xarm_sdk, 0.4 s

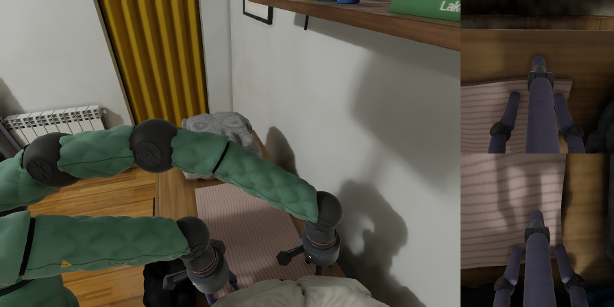R 452 377 20, 15 14 -98, 95 -30 10, 51. L 639 557 20, 12 12 -99, 95 -30 8, 51. Camera 632 164 645, -44 67 -59, 85 53 -3
right.set_servo_cartesian([452.5, 377.2, 20.4, 174.1, -10.2, 73.6])
right.set_gripper_position(423)
left.set_servo_cartesian([639.5, 557.2, 20.4, 175.2, -8.7, 73.4])
left.set_gripper_position(426)

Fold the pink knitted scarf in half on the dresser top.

right.set_servo_cartesian([452.5, 376.4, 17.5, 174.1, -10.3, 73.6])
right.set_gripper_position(340)
left.set_servo_cartesian([639.0, 555.7, 16.6, 175.1, -8.7, 73.4])
left.set_gripper_position(343)
